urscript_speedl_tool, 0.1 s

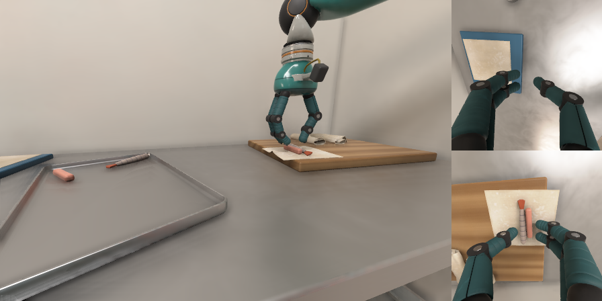R 148 50 386, 4 100 1, -98 4 -21, 29, tips 0 -24 146, 12 23 147, -12 22 147. L -420 19 204, -6 98 18, 29 19 -94, 21, tips 0 20 145, 12 -19 146, -12 -18 147. Base. Head -18 12. Camera 955, 0 21 98, 100 0 0

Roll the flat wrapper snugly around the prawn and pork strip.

speedl(in_tool([-0.006, 0.036, -0.035, 0.46, -0.05, 0.15]), a=5) # right
rq_move(196) # right
set_thumb([0.000, 0.000, 0.000]) # right
set_index([0.000, 0.000, 0.000]) # right
set_middle([0.000, 0.000, 0.000]) # right
speedl(in_tool([0.000, 0.000, 0.000, 0.00, 0.00, 0.00]), a=5) # left
rq_move(211) # left
set_thumb([0.000, 0.000, 0.000]) # left
set_index([0.000, 0.000, 0.000]) # left
set_middle([0.000, 0.000, 0.000]) # left
set_base([0.000, 0.000, 0.00])
set_head([0.00, 0.00])
